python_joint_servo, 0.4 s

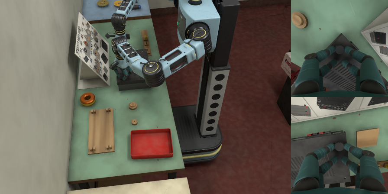R joints 84 40 -94 105 83 -83 164, 449 -131 919, 0 0 -100, -14 -99 0, 20, tips 19 -18 130, 19 18 131, -19 12 129, -19 -12 129. L joints 76 33 -86 101 78 -89 -158, 453 92 918, 0 0 -100, 70 -72 0, 20, tips 19 19 130, 19 -17 131, -19 -14 129, -19 14 129. Torso joints 721. Base. Camera 413 1321 2030, -4 -68 -73, -99 10 -4
right.servo_j([1.458, 0.707, -1.649, 1.836, 1.448, -1.447, 2.856])
right.gripper.move(0.020)
right.move_thumb(0.019, -0.018, 0.130)
right.move_index(0.019, 0.018, 0.131)
right.move_middle(-0.019, 0.012, 0.129)
right.move_ring(-0.019, -0.012, 0.129)
left.servo_j([1.331, 0.577, -1.501, 1.759, 1.362, -1.548, -2.762])
left.gripper.move(0.020)
left.move_thumb(0.019, 0.019, 0.130)
left.move_index(0.019, -0.017, 0.131)
left.move_middle(-0.019, -0.014, 0.129)
left.move_ring(-0.019, 0.014, 0.129)
torso.move(0.721)
base.move(0.000, 0.000, 0.000)

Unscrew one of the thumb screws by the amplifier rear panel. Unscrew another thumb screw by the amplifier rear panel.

right.servo_j([1.463, 0.732, -1.658, 1.842, 1.446, -1.438, 2.317])
right.gripper.move(0.004)
right.move_thumb(0.019, -0.011, 0.128)
right.move_index(0.019, 0.004, 0.126)
right.move_middle(-0.019, 0.005, 0.126)
right.move_ring(-0.019, -0.005, 0.126)
left.servo_j([1.308, 0.545, -1.463, 1.708, 1.347, -1.572, -2.269])
left.gripper.move(0.004)
left.move_thumb(0.019, 0.011, 0.128)
left.move_index(0.019, -0.003, 0.126)
left.move_middle(-0.019, -0.006, 0.127)
left.move_ring(-0.019, 0.006, 0.127)
